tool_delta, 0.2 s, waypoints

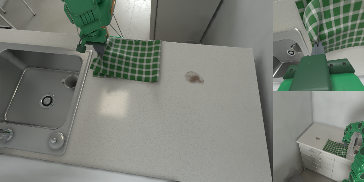R -187 573 408, -1 100 -1, 99 1 -14, 3. Camera 1564, -4 93 35, 100 5 0

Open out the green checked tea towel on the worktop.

R499502483499500500497
